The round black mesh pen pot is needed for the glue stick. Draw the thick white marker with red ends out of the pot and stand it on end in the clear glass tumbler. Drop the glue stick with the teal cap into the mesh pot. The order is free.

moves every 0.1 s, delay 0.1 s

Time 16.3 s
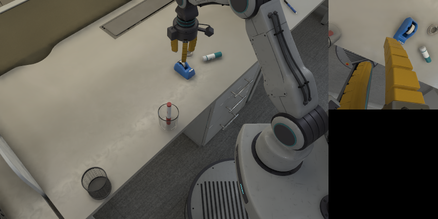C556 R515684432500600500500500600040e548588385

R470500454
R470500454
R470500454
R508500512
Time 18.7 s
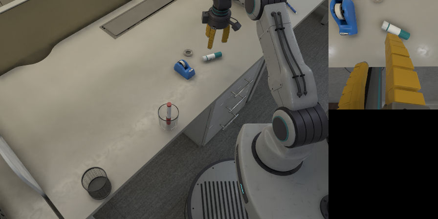C556 R557699473500600500553500585062e570616414

R516541518500505500500
R507544509
R501537503501500500500
R499525500
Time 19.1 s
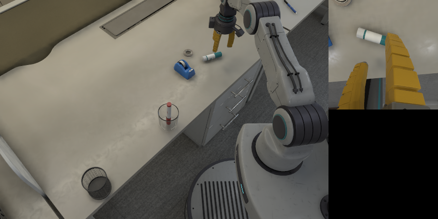C556 R564717480500600499559501581062e573634419

R499512499
hold
hold
hold
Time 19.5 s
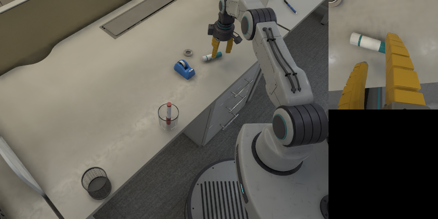C556 R564722480500600500559500581062e573635419

R498507500500503500495
R498514501500505500489
R498518500
R499518500501502500460
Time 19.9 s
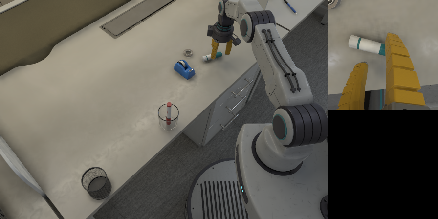C556 R564726480500600500562500578061e573640420

R499515500501501500461
R499510500
hold
hold
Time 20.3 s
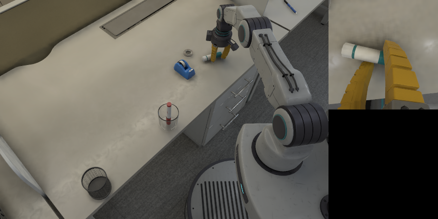C556 R563732481500600500563500578036e572644420

hold
R500502498
hold
hold
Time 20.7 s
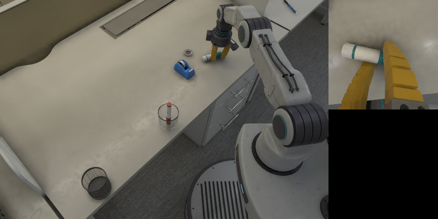C556 R563731481500600501563500578034e572644420

hold
R500495498
R500485498
R499471499
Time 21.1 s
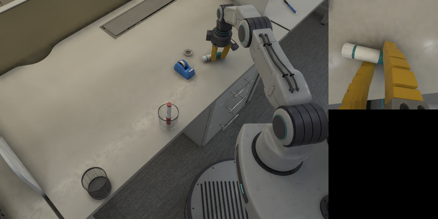C556 R563730481500600500563500578033e573641420

R498461498
R495456496501496500500
R490456493503491500500
R483458489506487501500
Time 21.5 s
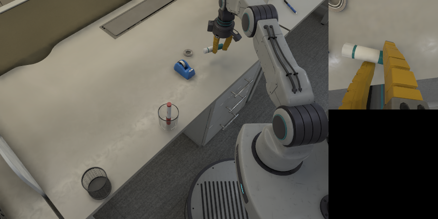C556 R562713480500600502560499580033e572624417

R476463485507484501500
R470470481507483500500
R465478478507483500500
R462485476507483501500
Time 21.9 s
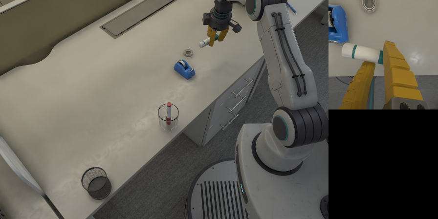C556 R551698473497599513539490592033e566604407

R460489475508483501500
R459493475508483501500
R459495475507483501500
R458496474507483501500
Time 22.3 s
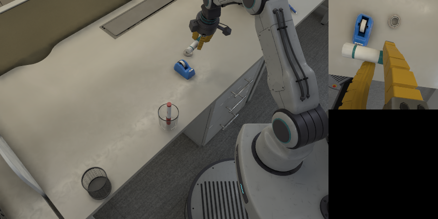C556 R534694463491597523514479597033e559595398

R458496474508484502500
R458496474508484502500
R458496474507483502500
R458496474507483502500
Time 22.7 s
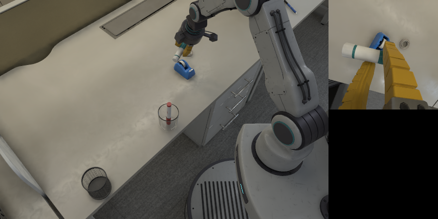C556 R516693452482593530490467594033e552590390

R458496474508484502500
R459496473508484502500
R458496473508483502500
R459496471508484502500
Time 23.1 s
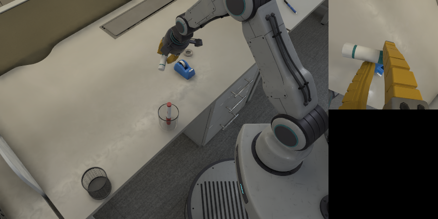C556 R499691441471589535468456584033e545589383

R462497469508484503500
R464497466508484503500
R466498464508484503500
R469498461508484503500
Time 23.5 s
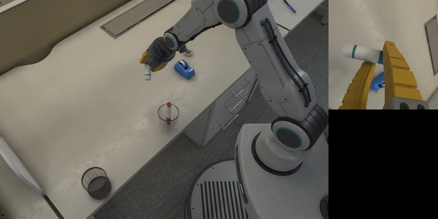C556 R483690428458583537451445568033e539588376

R472498459508484504500
R475498457508485504500
R478499456507485504500
R481499455508485504500
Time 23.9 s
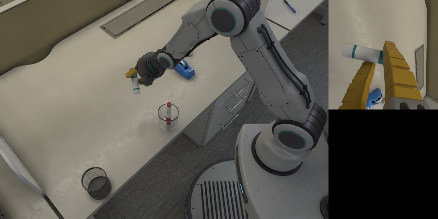C556 R471689410445576536440435547033e534587368

R482500454508484504500
R483500453507485504500
R483500453507485505500
R483500453508485505500
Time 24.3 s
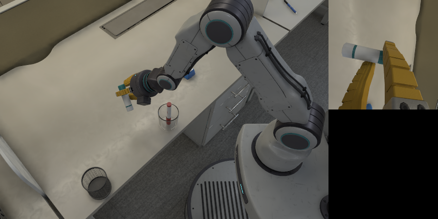C556 R464689391433568530436427524033e530587360

R484500453507485505500
R484500453507485506500
R484499453507485506500
R484499453507486506500
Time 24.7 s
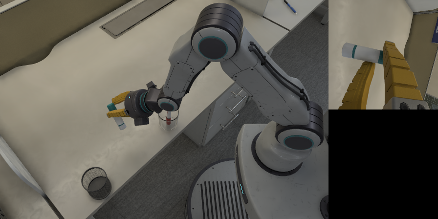C556 R457689371422559521440420501033e524590351

R484500454507486507500
R484500454507486507500
R484499453507486507500
R485499453507487507500
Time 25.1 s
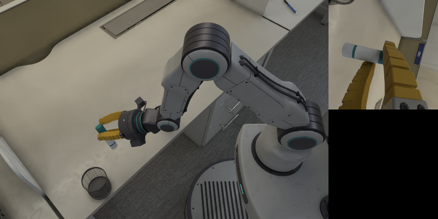C556 R450688351413549510450416479033e518595342

R485500454507487507500
R486499457507488508500
R488499461508488508500
R491500470510490508500
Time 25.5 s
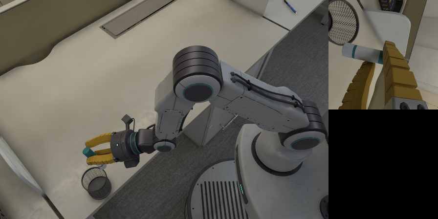C556 R443688332408539498465415461033e514601333

R494499480511492508500
R497499489507495505500
hold
hold
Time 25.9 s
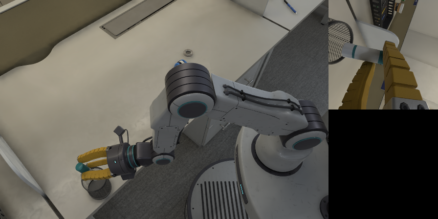C556 R441688324405531493477418448033e512604330

hold
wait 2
R502500502
hold
hold
